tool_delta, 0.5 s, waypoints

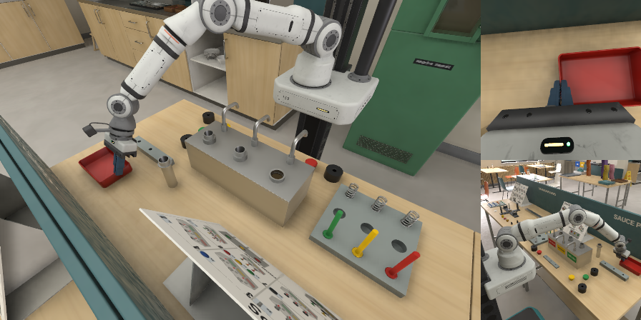R -418 520 489, -29 88 -37, -78 0 62, 2. Base. Camera 556, -1 70 72, 100 2 0

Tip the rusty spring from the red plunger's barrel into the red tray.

R492483497500500500498 B500500500
